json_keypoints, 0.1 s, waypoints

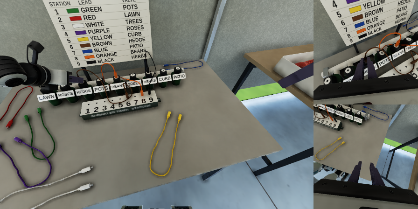R 426 -367 268, 31 15 -94, 43 -90 0, 32. L 604 357 123, 72 -9 -69, -12 -99 0, 11. Base. Head 0 50. Camera 148 0 494, 64 0 -76, 0 -100 0
{"right": {"points": [389.2, -385.5, 380.4, 415.0, -343.9, 267.7, 437.5, -391.1, 267.6]}, "left": {"points": [517.4, 367.5, 205.3, 602.0, 341.0, 122.9, 605.8, 372.1, 122.8]}, "base": [0.0, 0.0, 0.000], "head": [0.002, 0.870]}

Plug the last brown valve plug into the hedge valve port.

{"right": {"points": [387.5, -386.0, 380.0, 414.2, -343.5, 267.9, 437.2, -390.5, 267.7]}, "left": {"points": [516.7, 366.8, 207.1, 599.7, 333.5, 124.0, 605.2, 378.5, 123.9]}, "base": [-0.1, 0.1, 0.000], "head": [0.005, 0.868]}
